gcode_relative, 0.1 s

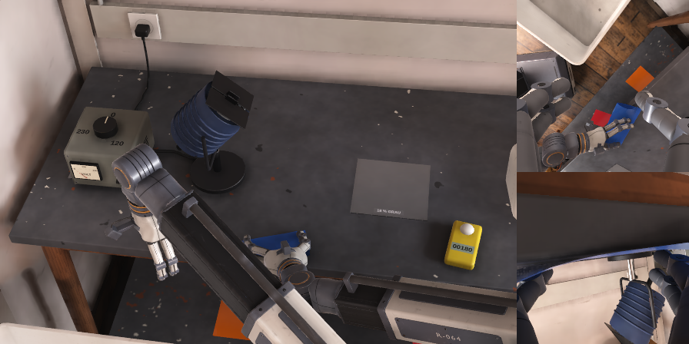R 680 -37 17, 86 -31 -41, 37 93 8, 108, tips 0 -64 144, 12 62 147, -12 60 147. L 633 259 242, 0 0 -100, 99 -16 0, 70, tips 0 45 145, 12 -43 147, -12 -43 147. Camera -282 581 1453, 59 -36 -73, -57 -82 -6

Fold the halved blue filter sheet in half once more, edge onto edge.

T1 G91 G1 X0.0 Y0.0 Z0.0 A0.0 B0.0 C0.0 S115.9
